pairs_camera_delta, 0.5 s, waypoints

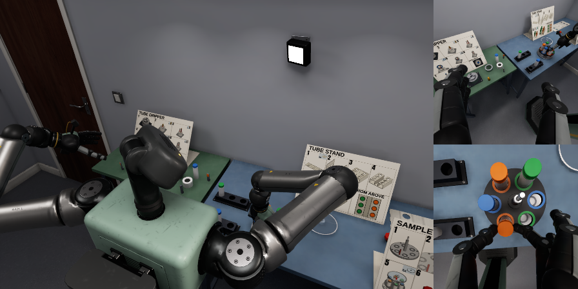R 201 340 1210, 17 62 76, 90 22 -38, 24, tips 0 -22 145, 23 82 143, 0 20 147, -23 82 143. L -487 11 1136, 75 18 64, 47 54 -70, 126, tips 0 76 145, 23 -74 147, 0 -74 147, -23 -74 147. Base. Camera 1092, -4 -82 -57

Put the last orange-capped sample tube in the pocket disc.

R: position x=+0 y=+6 z=+5 rotation rx=+0.1 ry=+0.0 rz=+0.0 grip=-15 thumb thumb_x=+0 thumb_y=+3 thumb_z=-1 index index_x=+0 index_y=+1 index_z=+0 middle middle_x=+0 middle_y=-5 middle_z=-1 ring ring_x=+0 ring_y=+0 ring_z=+0 | L: position x=-1 y=+0 z=+1 rotation rx=+0.1 ry=+0.0 rz=+0.0 | base forward=+0 left=+0 turn_left=+0.0
